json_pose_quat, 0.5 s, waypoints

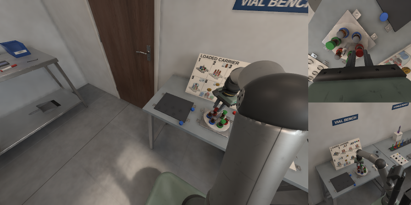R 548 63 81, 0 0 -100, 62 78 0, 23. Base. Camera 2 190 557, 60 35 -72, 50 -86 0
{"arm": {"position": [0.548, 0.063, 0.081], "rotation": [0.001, 0.330, 0.944, 0.000], "gripper": 0.023}, "base": [0.000, 0.000, 0.000]}

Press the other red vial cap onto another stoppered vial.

{"arm": {"position": [0.549, 0.063, 0.087], "rotation": [0.000, 0.330, 0.944, 0.000], "gripper": 0.038}}
